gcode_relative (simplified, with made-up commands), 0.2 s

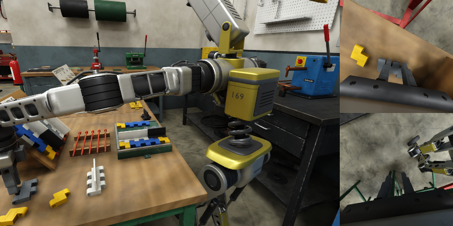R 291 -215 153, 0 0 -100, -91 41 0, 28. L 196 731 29, 0 0 -100, 99 -13 0, 29. Base. Camera -410 651 412, 74 -58 -34, -61 -79 2

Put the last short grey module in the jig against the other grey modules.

T2 G91 G1 X-0.2 Y0.1 Z-3.1
